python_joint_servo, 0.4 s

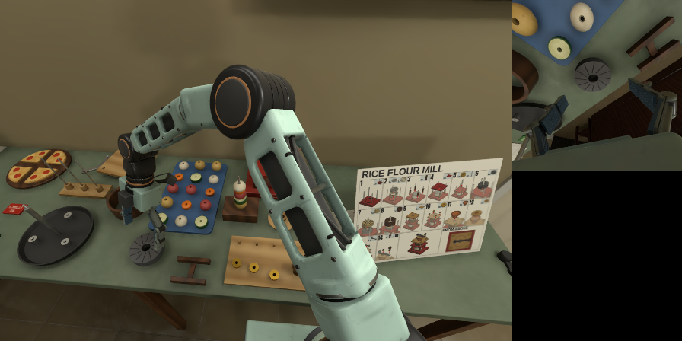R joints -29 53 34 83 -7 53 87, 311 491 93, -31 17 -94, -51 -86 1, 130. Torso joints 449. Base. Head 4 46. Camera 1 141 706, 69 5 -72, 7 -100 0
arm.servo_j([-0.507, 0.923, 0.585, 1.453, -0.124, 0.922, 1.519])
arm.gripper.move(0.130)
torso.move(0.449)
base.move(0.000, 0.000, 0.000)
head.move(0.071, 0.804)

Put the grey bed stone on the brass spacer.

arm.servo_j([-0.531, 1.000, 0.594, 1.422, -0.168, 0.892, 1.506])
torso.move(0.448)
